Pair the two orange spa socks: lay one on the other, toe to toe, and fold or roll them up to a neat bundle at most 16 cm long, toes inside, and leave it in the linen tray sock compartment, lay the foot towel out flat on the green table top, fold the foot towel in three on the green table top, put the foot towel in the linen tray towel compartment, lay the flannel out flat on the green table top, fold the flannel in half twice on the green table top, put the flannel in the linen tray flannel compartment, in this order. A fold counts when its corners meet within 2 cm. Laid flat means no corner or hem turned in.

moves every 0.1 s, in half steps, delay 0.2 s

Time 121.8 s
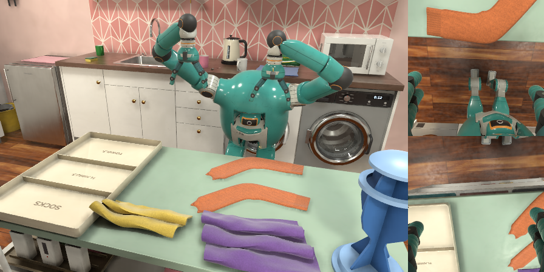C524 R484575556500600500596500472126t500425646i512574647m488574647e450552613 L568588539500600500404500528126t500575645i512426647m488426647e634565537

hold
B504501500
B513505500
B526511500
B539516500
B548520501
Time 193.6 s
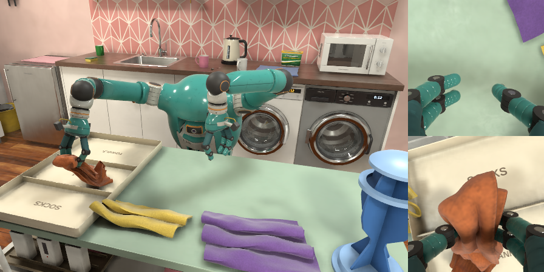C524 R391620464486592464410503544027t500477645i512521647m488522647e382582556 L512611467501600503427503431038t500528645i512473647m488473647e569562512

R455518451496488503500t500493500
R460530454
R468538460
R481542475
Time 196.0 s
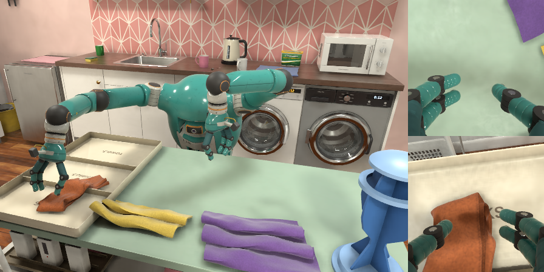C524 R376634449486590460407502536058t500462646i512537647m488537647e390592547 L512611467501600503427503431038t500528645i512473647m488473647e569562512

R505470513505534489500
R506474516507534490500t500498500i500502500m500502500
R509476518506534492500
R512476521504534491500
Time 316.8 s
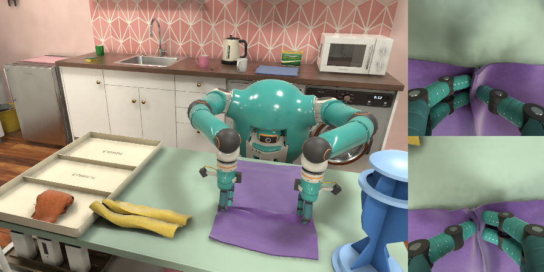C524 R518645440501600503524497597006t500490641i512514644m488514644e497592510 L576646427501600502475502403006t500510641i512486644m488486644e631590475

R496502489t500507498i500492498m500493498 L497502492t500492498i500508498m500507498
R498504490t500510496i500490497m500490497 L497502492t500489496i500510497m500510497
R498504490t500516492i500485494m500485494 L496504489t500484492i500514494m500515494
R497502492t500517492i500484494m500485494 L496504489t500483491i500515494m500515494
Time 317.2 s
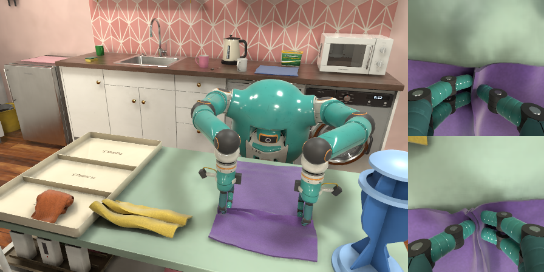C524 R517645438501600503524497597004t500491642i512512645m488512644e500592509 L576645425501600502475502403003t500509642i512489644m488488644e629590475

R497502492m500485494 L498502490t500483491i500515494m500515494
R497502492t500517491i500483493 L499502493
R499502493m500484494 L499502493t500483491i500516494m500515494
R499502493 Li500516493
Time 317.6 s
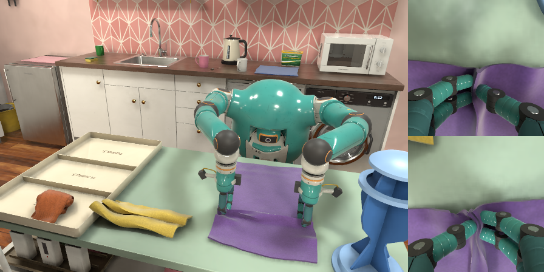C524 R517645436501600503524497597002t500492642i512512645m488510644e503593508 L575645423501600502475502403002t500508642i512489645m488489644e627590476

Rm500484493 Lt500482490m500516493
R499500497t500518491i500482493 L499502497
Li500516493
Rt500518490
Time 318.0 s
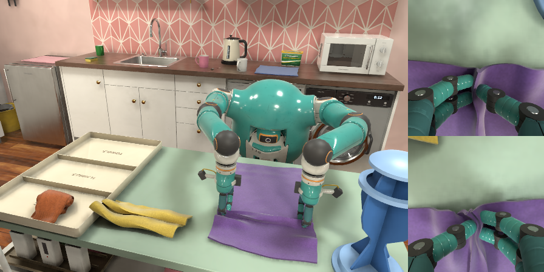C524 R517645435501600503524497597002t500492642i512512645m488510645e506593508 L575645422501600502475502403001t500508642i512490645m488490644e626591476

Rt500519490i500482492m500483493
hold
R500502500 L500500500
R501498503t500519489m500483492 L501496503
R502490505i500481492 L500490504
R503482508 L503482508
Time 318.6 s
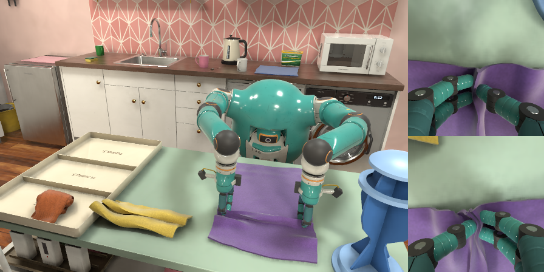C524 R517645435501600502524497597002t500492643i512511646m488510645e506593508 L575645422501600502475502403001t500508642i512490645m488490644e626590476

R503476512 L503474512
R503470517t500520489i500481491 L504468515
R504464520 L504466520
R506460523m500483492 L506462523
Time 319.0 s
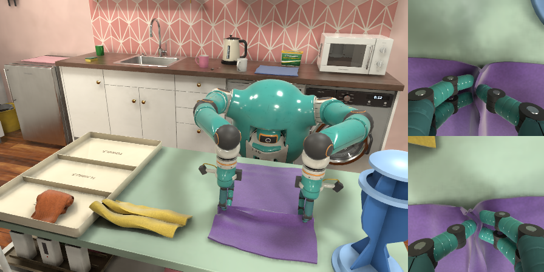C524 R517641438501600503524497597001t500492643i512511646m488509645e502590509 L576641424501600502475502403001t500508642i512490645m488490644e628588476

R508458529 L509460527
R509456536e468464520 L511454532
R510454538 L511456537
R509456540 L511456541
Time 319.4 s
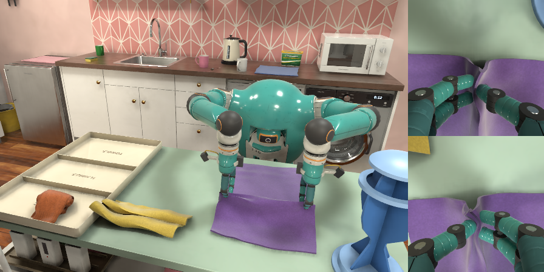C524 R519632443501600502525498597001t500492643i512511646m488509645e496585512 L577632430501600501475502403001t500508642i512490645m488490644e632584477

R510458543 L513460542
R511464546 L514464545
R512470548500500500500 L514470549e536476513
R515476552497500501500 L513476551497500501500
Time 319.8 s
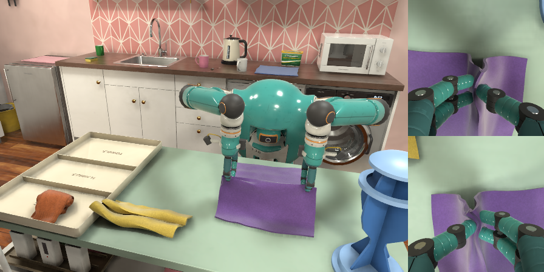C524 R521622452501600502524498597001t500492643i512511646m488509645e489578516 L580623439501600501475501403001t500508642i512490645m488490644e639578478

R517476557495500502500 L514478554495498502500
R516478559495500502500 L515480556495498502500
R516484559495500502500 L514482558495500502500
R515492556495500502500 L512490557495500502500
